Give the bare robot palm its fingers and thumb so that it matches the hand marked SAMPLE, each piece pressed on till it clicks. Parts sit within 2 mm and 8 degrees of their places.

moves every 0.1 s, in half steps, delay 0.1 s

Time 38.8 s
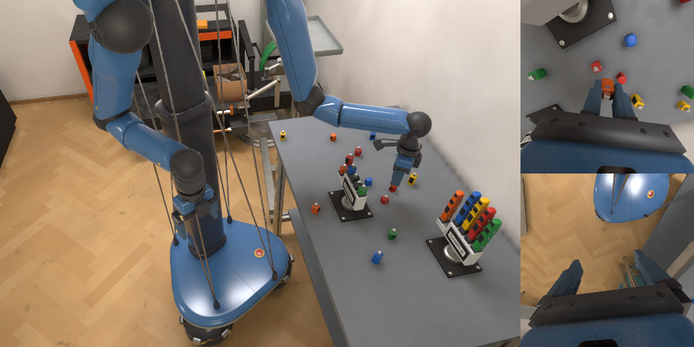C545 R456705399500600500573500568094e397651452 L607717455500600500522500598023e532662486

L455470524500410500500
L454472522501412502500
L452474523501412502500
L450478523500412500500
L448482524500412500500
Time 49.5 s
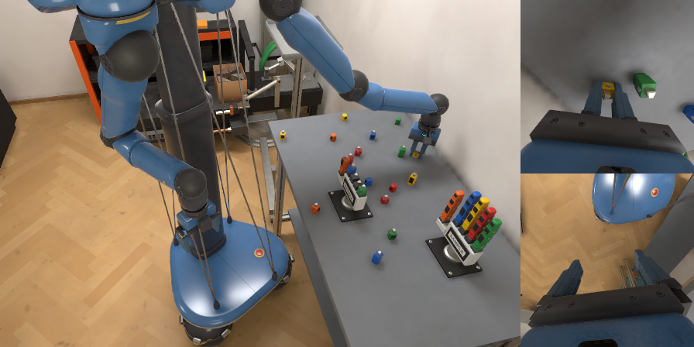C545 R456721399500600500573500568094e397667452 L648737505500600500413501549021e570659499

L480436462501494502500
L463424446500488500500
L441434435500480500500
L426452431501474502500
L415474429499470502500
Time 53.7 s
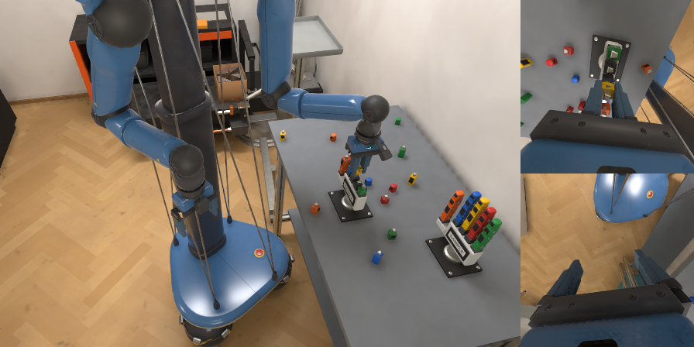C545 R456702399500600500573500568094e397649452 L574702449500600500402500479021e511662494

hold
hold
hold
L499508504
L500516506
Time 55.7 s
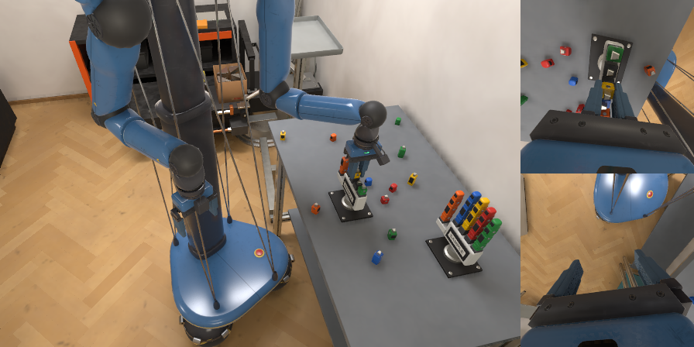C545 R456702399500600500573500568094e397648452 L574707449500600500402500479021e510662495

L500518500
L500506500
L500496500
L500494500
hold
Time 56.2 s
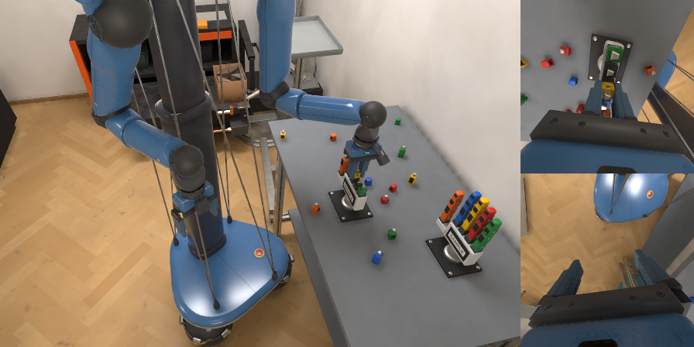C545 R456702398500600500573500568094e397649452 L574707449500600500402500479021e509662495

hold
L500494500500500500521
hold
hold
hold
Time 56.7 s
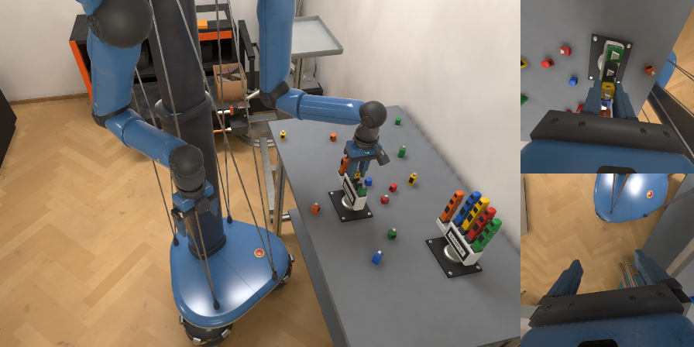C545 R456702398500600500573500568094e397648452 L574707449500600500402500479038e510662495

hold
hold
L501498498500504500500
L504486482500518500500
L504472462500536500500
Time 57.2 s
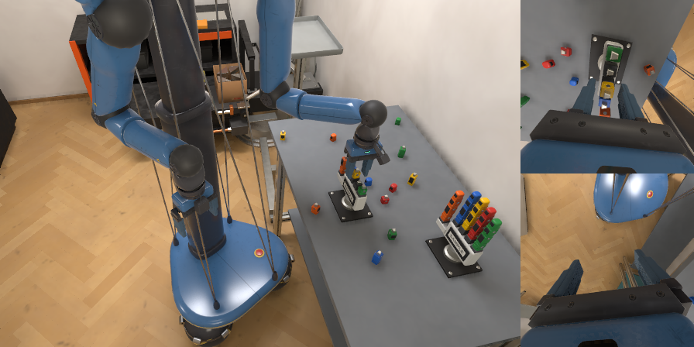C545 R456702399500600500573500568094e397649452 L574705447500600500401500485042e511662494

L509468440500560500500
L514470426501580502500
L516480426501588502500
L515494430500590500500
L514506434498592501500
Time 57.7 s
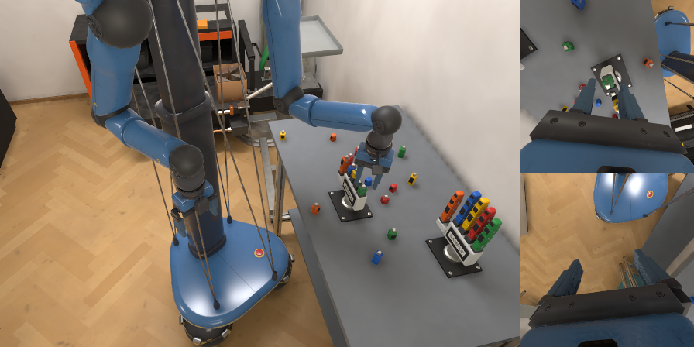C545 R456702398500600500573500568094e397649452 L578699429500600500417500556042e522660483

L513514439498592501500
L511522441500592500500
L511528441500590500500
L512534443498590501500
L512538443498592501500
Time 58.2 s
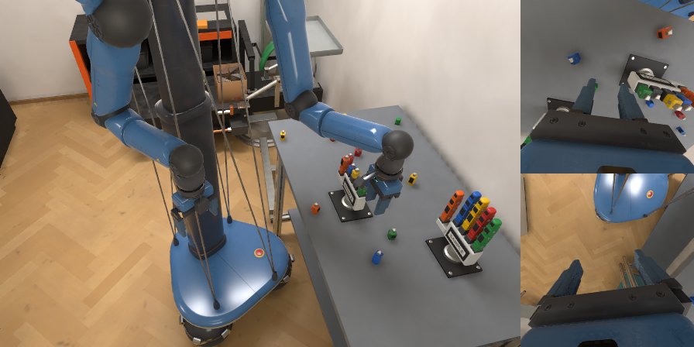C545 R456702399500600500573500568094e397649452 L581706412499600501490499600042e530657472

L511540441498592499500
L511542439498590499500
L511544441500580500500
L511542446500566500500
L508532459498546499500
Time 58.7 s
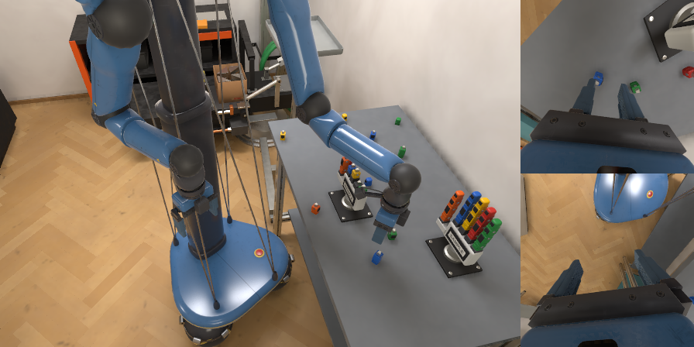C545 R456702399500600500573500568094e397648452 L584718396499600501564500577042e537651459

L505520472498526499500
L503508487500512500500
L501500498
hold
hold
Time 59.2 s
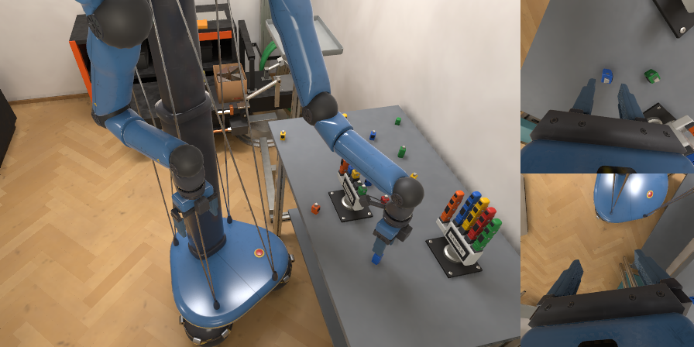C545 R456702399500600500573500568094e397649452 L585721392500600501573500568042e539648456

hold
L500522500
L500542500
L498552501
L500554500498502499490
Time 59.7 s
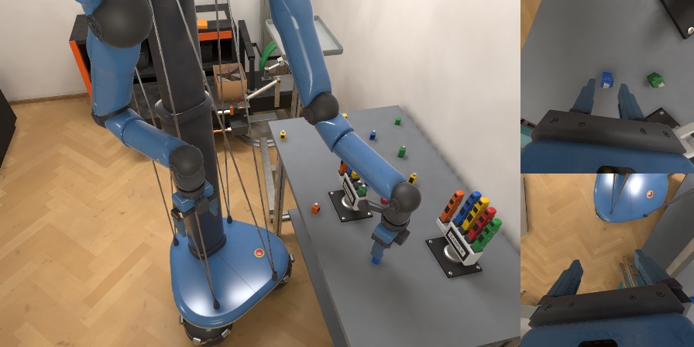C545 R456702398500600500573500568094e397649452 L585729392500600501573500568042e540647454

L500540500
L500522500500500500500
L500508500
hold
hold
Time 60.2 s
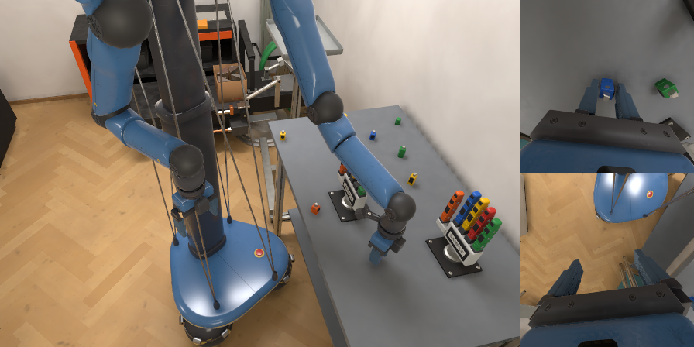C545 R456702398500600500573500568094e397649452 L585735392500600500573500568032e542645452

L500500500500500500468
hold
hold
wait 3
L494480508500486500500
L486456518500468500500
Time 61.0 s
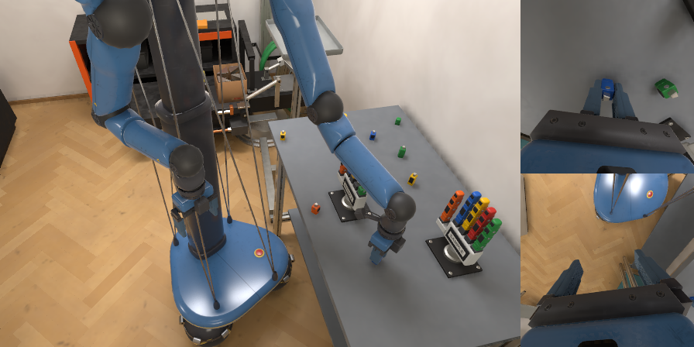C545 R456702398500600500573500568094e397649452 L585735392500600500572500569023e540647453

L479438530500442500500
L475430540500420500500
L476434543500412500500
L479442547501410502500
L480448551501408502500
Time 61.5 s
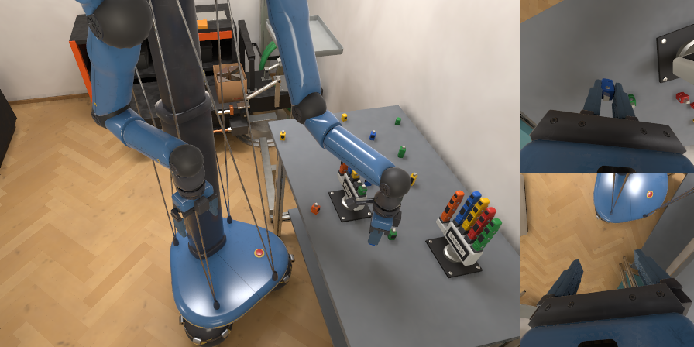C545 R456702399500600500573500568094e397649452 L579718402500600499515500599023e531656468

L479450555501410502500
L480454559501420502500
L482456556501432502500
L486466543502454499500
L493480527502474499500
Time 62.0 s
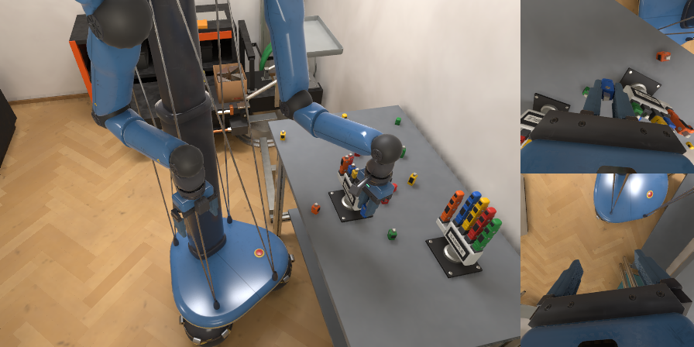C545 R456702399500600500573500568094e397649452 L574705417500600499445501583023e524660479

L497490513
hold
L500500500
L500500500500498500500
hold
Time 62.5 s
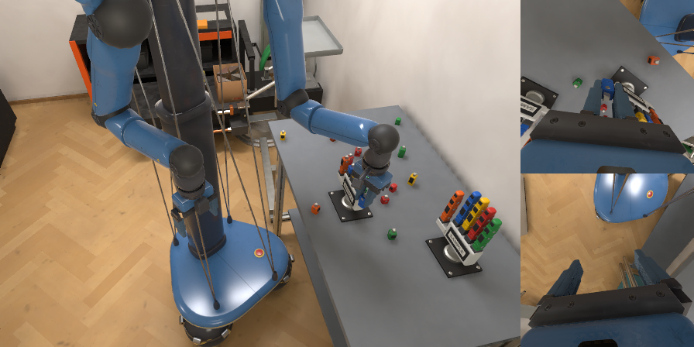C545 R456702398500600500573500568094e397649452 L573703419500600500439500579023e523660480

hold
hold
R500490500e500490500 L500490500e500490500
R500476500e500474500 L500476500e500474500
R500468500e500466500 L500468500e500466500
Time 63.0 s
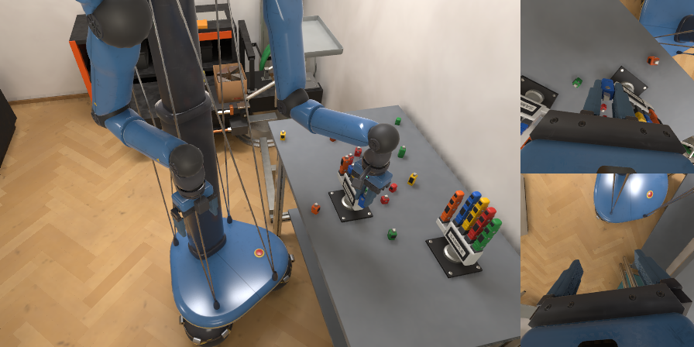C545 R456700398500600500573500568094e397646452 L573701419500600500438500579023e523657480

R500472500e500472500 L500472500e500472500
Re500486500 Le500486500
hold
hold
R500498500 L500498500
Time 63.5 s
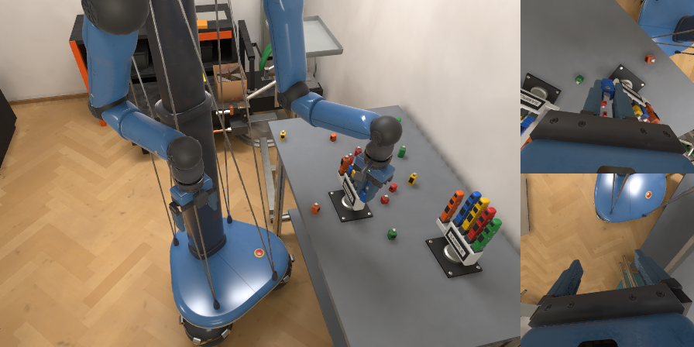C545 R456696399500600500573500568094e397642452 L573697419500600500438500579023e523653480

hold
L499498502
L497492521500490500500
L499484544500474500500
L497478569500448500500
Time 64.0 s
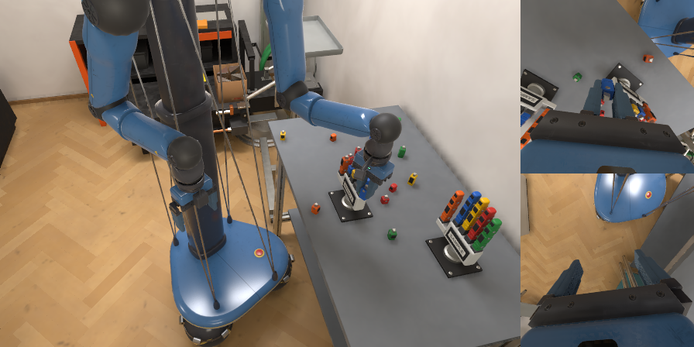C545 R456696398500600500573500568094e397642452 L573695424500600499431500572023e521654483

L497476590500422500500
L494482595502412499500
L493492591502412501500
L497504583502420501500
L499516575502432499500
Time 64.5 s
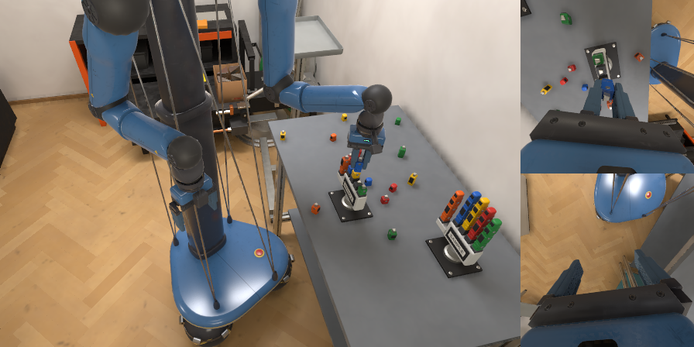C545 R456695399500600500573500568094e397642452 L572692449499600500400500503023e510655494

L500518554502454499500
L502514532502476499500
L502508516500490500500
hold
L500500500
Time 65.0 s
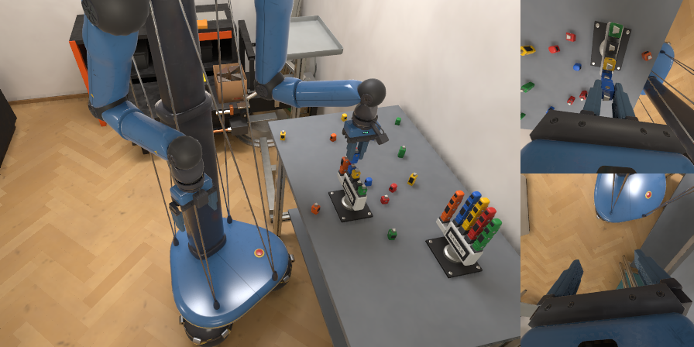C545 R456695399500600500573500568094e397642452 L572695457500600500402500479023e506655497

L500500500
hold
L501508498
L503516495
L503516495
L502512499
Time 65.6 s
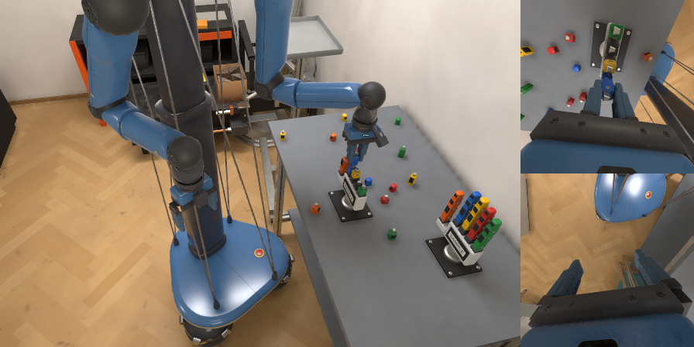C545 R456695399500600500573500568094e397642452 L572698456500600500402500479023e506655497

L499508502
L495504503501500498500
L496500499
L499500496
L499506498
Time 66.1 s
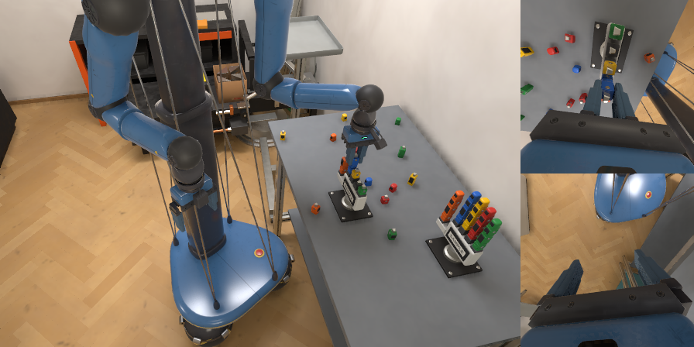C545 R456695399500600500573500568094e397642452 L572699456501600500402501479023e505655498

L501510502
L501508502
hold
hold
hold
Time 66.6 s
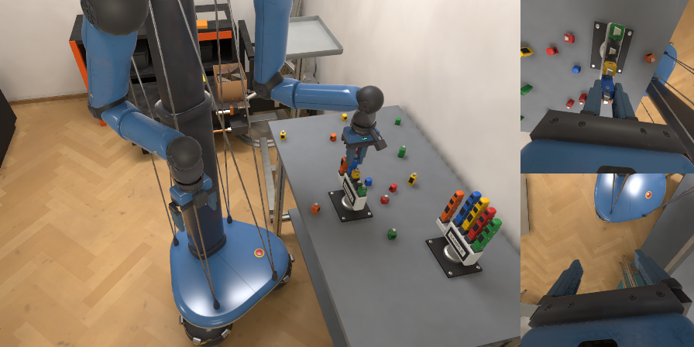C545 R456696398500600500573500568094e397642452 L572700456501600500402501479023e505655498

L500514500
L498520501
L498520501
hold
L500508500
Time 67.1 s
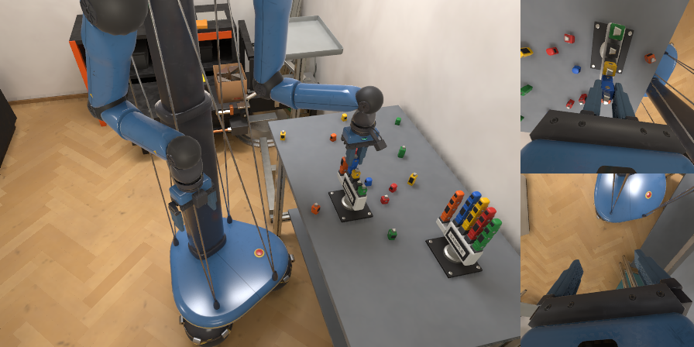C545 R456696399500600500573500568094e397642452 L572700456501600500402501479023e505655498

L500498500
L498494501
hold
hold
L498494501500500500519
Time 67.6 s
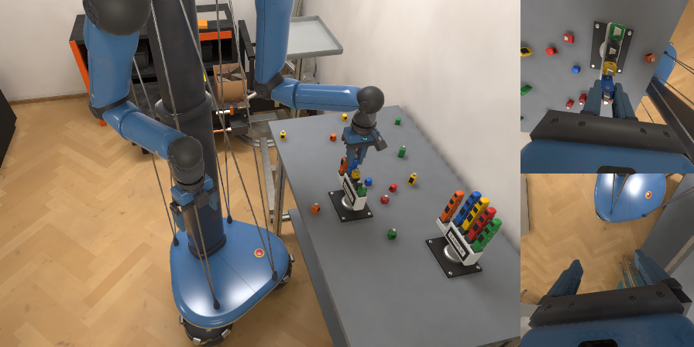C545 R456695398500600500573500568094e397642452 L572700456501600500402501479023e505655498

hold
hold
hold
hold
hold
L499498502
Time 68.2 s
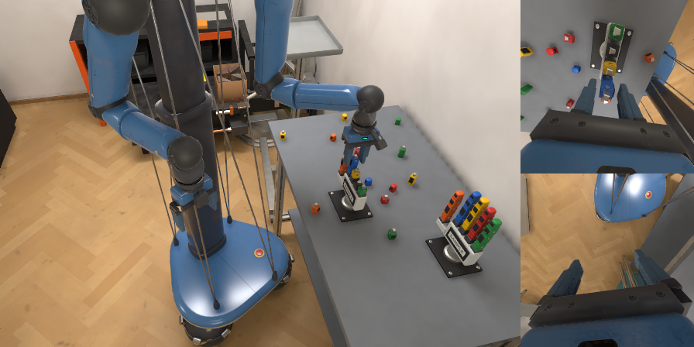C545 R456695399500600500573500568094e397642452 L572699456500600500402500479042e505655498

L499484513498496501500
L501470529498492501500
L518464545496488499500
L539468554494482500500
L570494546493476498500
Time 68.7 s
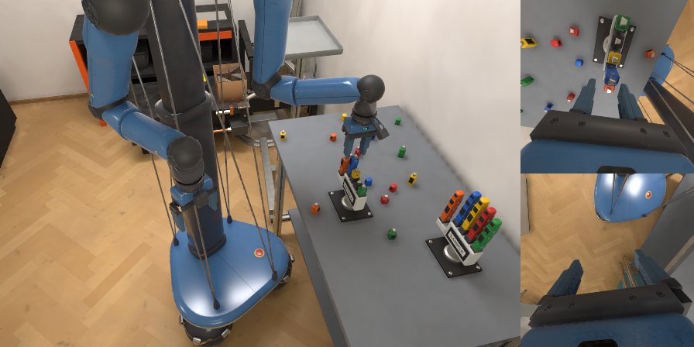C545 R456695398500600500573500568094e397642452 L575693464501600497404500472042e505655497

L595522533493472496500
L608542519493470496500
L610552508492468494500
L608558503492466494500
L603560500492468494500
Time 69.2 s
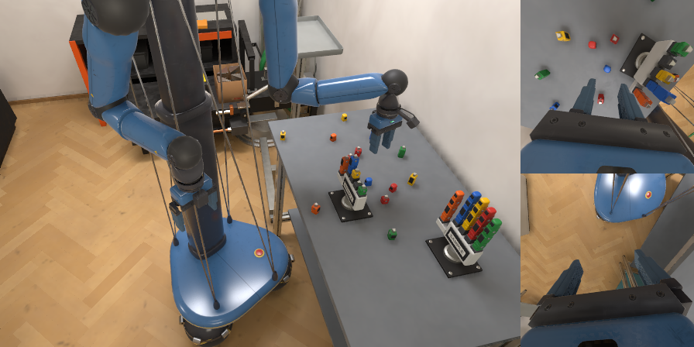C545 R456695398500600500573500568094e397642452 L601702470506599490416500447042e522655492

L603558498492470492500
L601558498494472491500
L589552499496478493500
L574544499497486495500
L553530498499492496500
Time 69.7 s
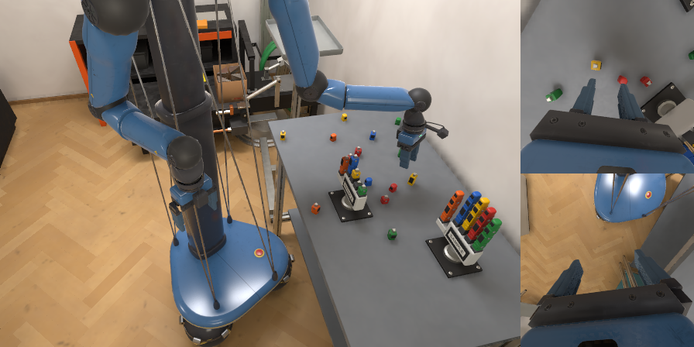C545 R456695399500600500573500568094e397642452 L627717470514598486431499427042e543650490

L531516500499496496500
L512506499
hold
hold
hold
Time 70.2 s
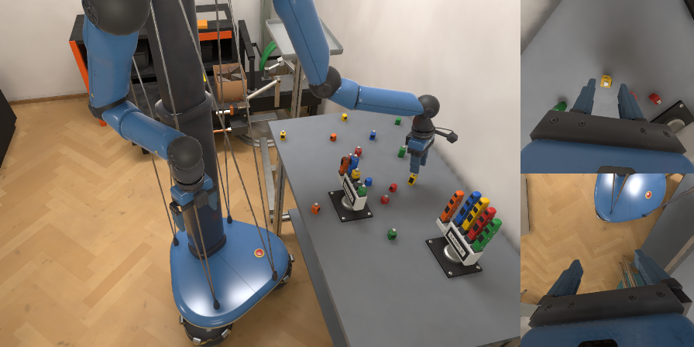C545 R456695399500600500573500568094e397642452 L633720470516598486433500426042e546648489

hold
hold
hold
L500520500
L500542500
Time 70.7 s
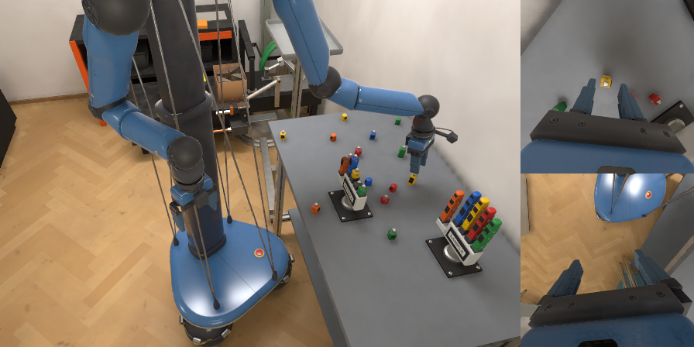C545 R456695399500600500573500568094e397642452 L634721470516598486433500426042e547648489

L500554500501502502500
L502554499500502500490
L502540499
L498524501
hold
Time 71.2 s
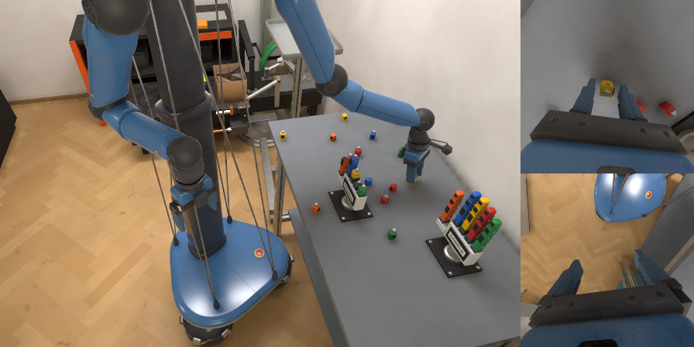C545 R456695398500600500573500568094e397642452 L634734470515598486432500426032e552646488

L498500501
L500498500500500500468
L500500500
hold
hold
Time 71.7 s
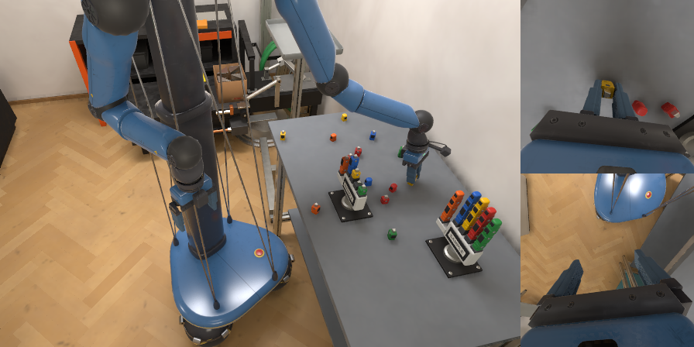C545 R456695399500600500573500568094e397642452 L634735470515598486432500426023e552646488

hold
hold
L493482496
L481460491
L462438481500502500500
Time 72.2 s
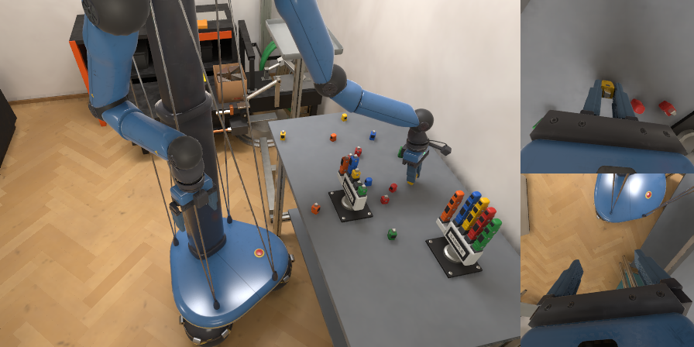C545 R456695399500600500573500568094e397642452 L632730469516598486432500426023e547648489

L443422474500506500500
L429420467501516502500
L422426463501524502500
L417432460501530502500
L413438459501534502500
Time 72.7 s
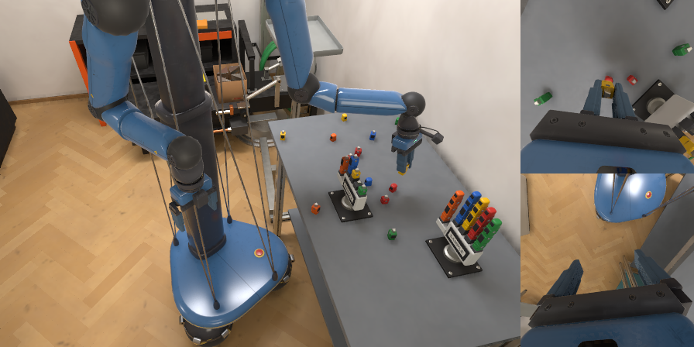C545 R456695398500600500573500568094e397642452 L613709460513598484421501439023e528654490

L411444459499538502500
L406446458499540502500
L401452462501538502500
L400460466501534502500
L411470476498526501500
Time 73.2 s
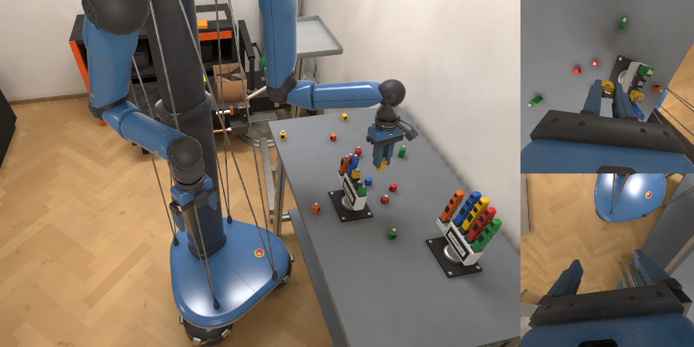C545 R456695398500600500573500568094e397642452 L587695450507598481405501469023e512655494

L426482486498520501500
L447490493501512502500
L468496498501506502500
L485498500
hold
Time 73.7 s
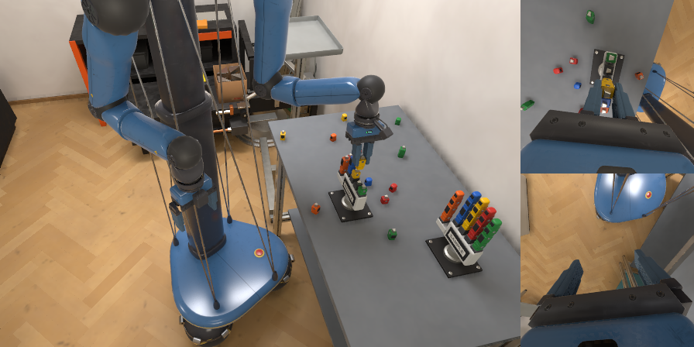C545 R456695399500600500573500568094e397642452 L574693448505598480402500479023e504655498

hold
hold
L499508502
L500518506
L501518504
L502512501
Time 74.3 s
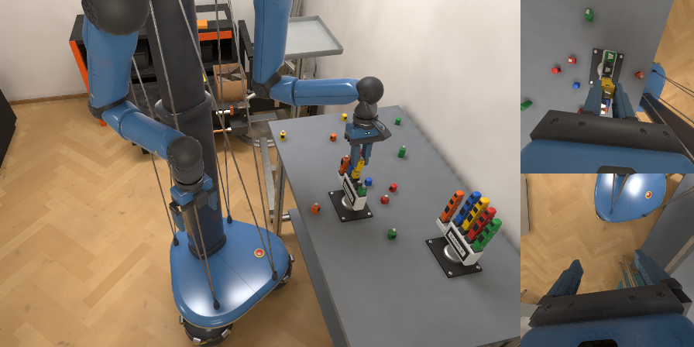C545 R456695399500600500573500568094e397642452 L574695449504598480402500479023e503655498

L499508502
L497508503
L499504496
L500502494
L501504496
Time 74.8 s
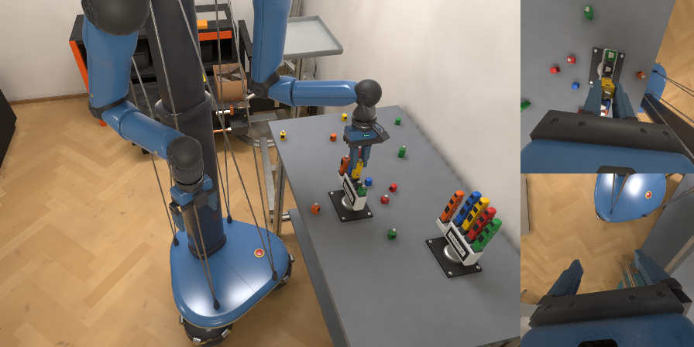C545 R456695398500600500573500568094e397642452 L574697449504598481402500479023e503655499

L502510499
hold
hold
hold
hold
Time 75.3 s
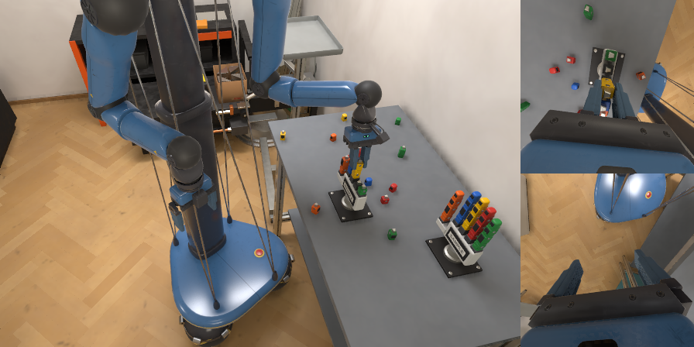C545 R456696399500600500573500568094e397642452 L574697449505598480402500479023e503655499

L499514498
L499520498
L499522498
L501518498
L499508498
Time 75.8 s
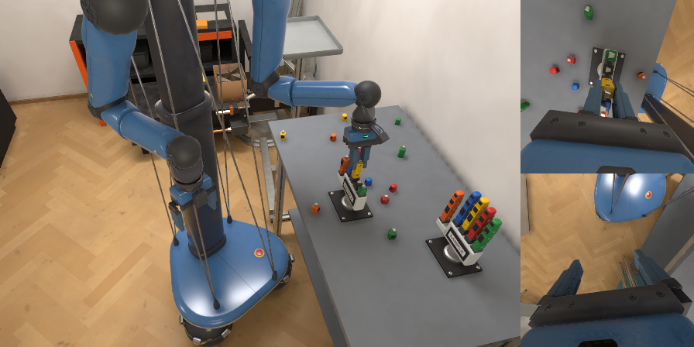C545 R456695399500600500573500568094e397642452 L574698449505598480402501479023e503655499

L499498498
L499494498
hold
hold
L499494498500500500519
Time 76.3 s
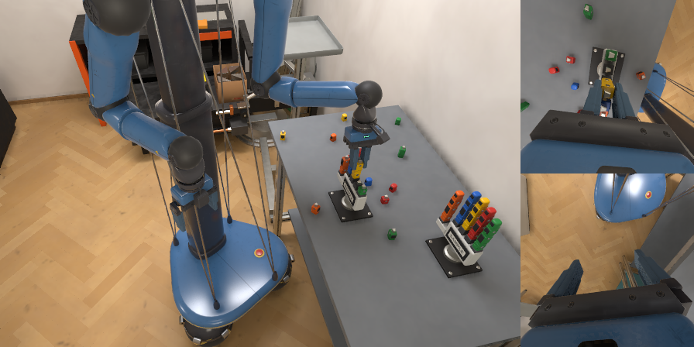C545 R456695399500600500573500568094e397642452 L574698449504598480402500479023e502655499

hold
hold
hold
hold
hold
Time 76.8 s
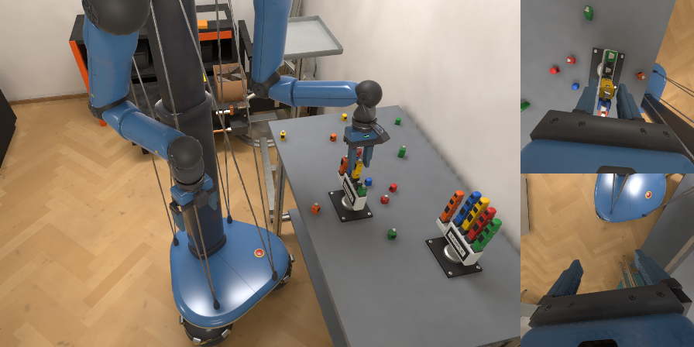C545 R456695398500600500573500568094e397642452 L574697448504598480402500479042e503655499

L499498498
L504484482
L512472466
L534478456502502499500
L554500455507502502500
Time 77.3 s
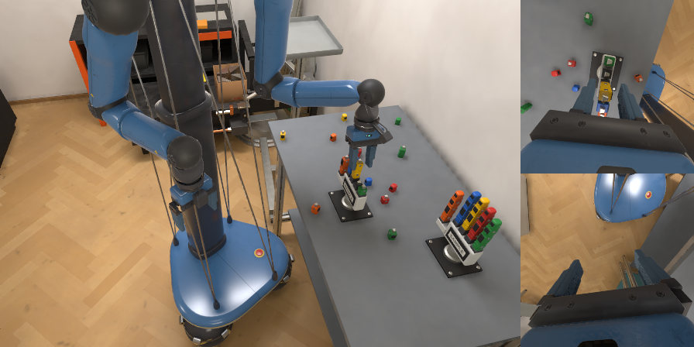C545 R456695399500600500573500568094e397642452 L576693443504598480402500479042e509655495

L572538475513502503500
L580572504518504504500
L573592526519504503500
L564598537519504501500
L554590540513504501500
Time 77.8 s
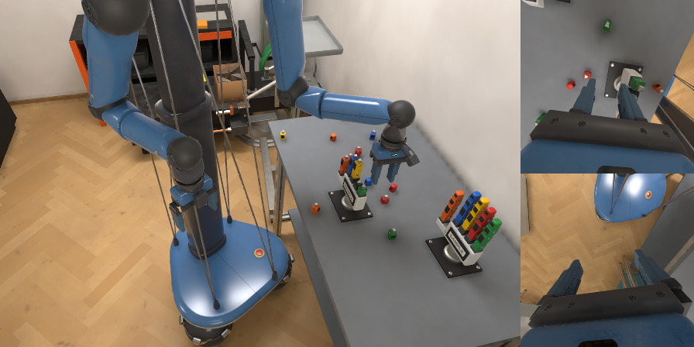C545 R456695398500600500573500568094e397642452 L595709442500600495402500482042e527654485

L544574534508504500500
L531552525
L519532516
L508514508
hold
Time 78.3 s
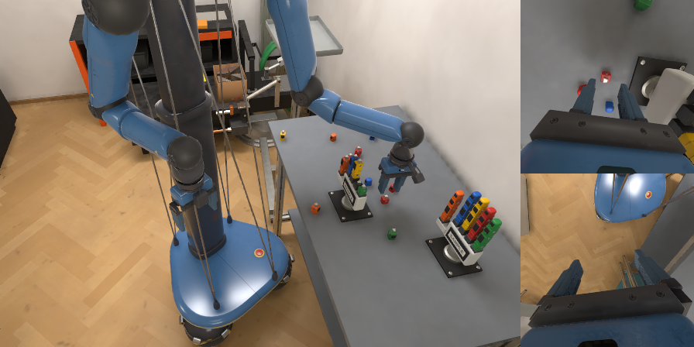C545 R456695398500600500573500568094e397642452 L604725449500600500401500484042e533652483

L500500500
hold
hold
hold
L500520500
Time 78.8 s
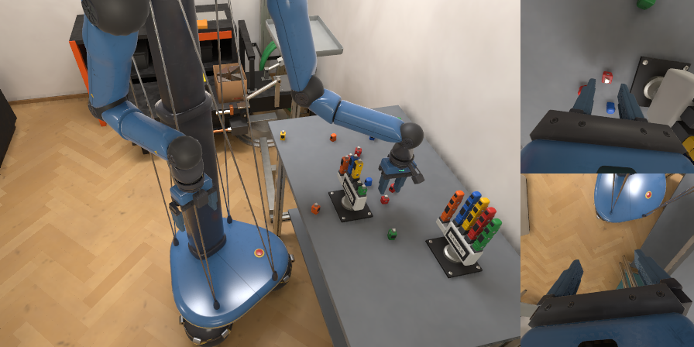C545 R456695399500600500573500568094e397642452 L604725449500600500401500485042e533652483

L500542500
L501552502
L501552502500500500490
L500540500
L500524500
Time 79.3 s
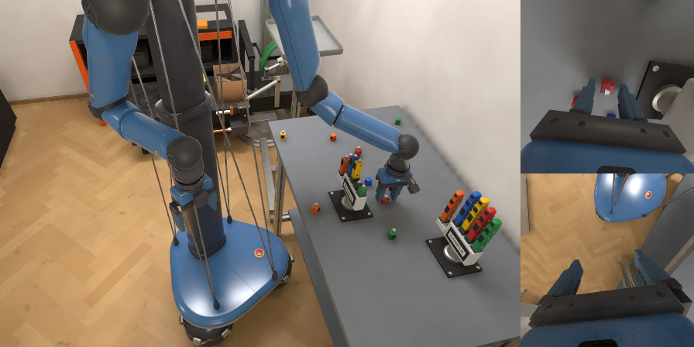C545 R456695398500600500573500568094e397642452 L604738449500600500401500484042e537651481

L498510501
hold
hold
L500500500500500500468
L500500500
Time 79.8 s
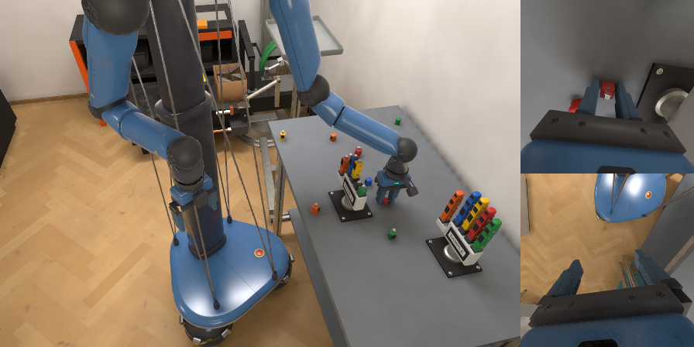C545 R456695399500600500573500568094e397642452 L604739449500600500401500485022e537651481

hold
hold
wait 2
L493478498
L488454493
L479426489
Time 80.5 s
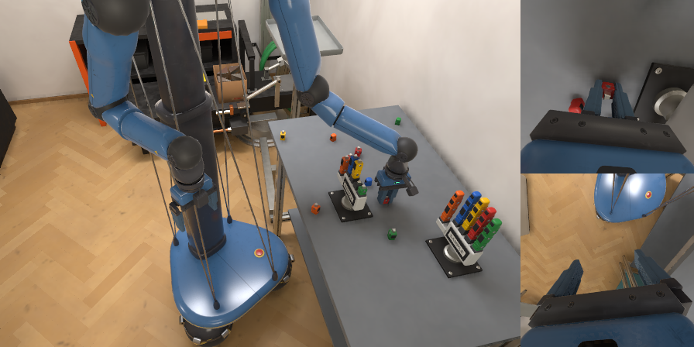C545 R456695398500600500573500568094e397642452 L603736449500600500401500485021e534652482

L469404485501498502500
L462394483501496502500
L458396482501494502500
L445406481501494502500
L433422482501494502500
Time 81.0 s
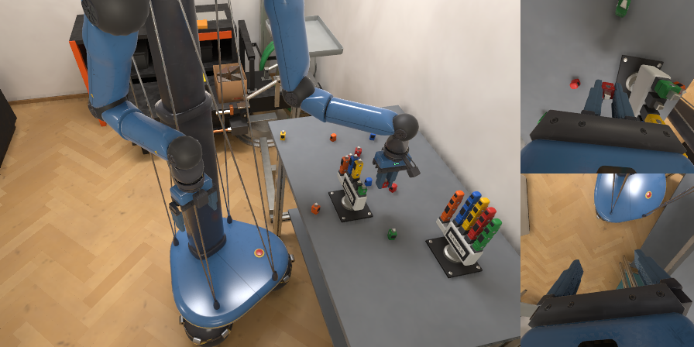C545 R456695399500600500573500568094e397642452 L594709444500600500402500481021e524654486

L428452486
L429480490
L445496494
L466502497
L485502500
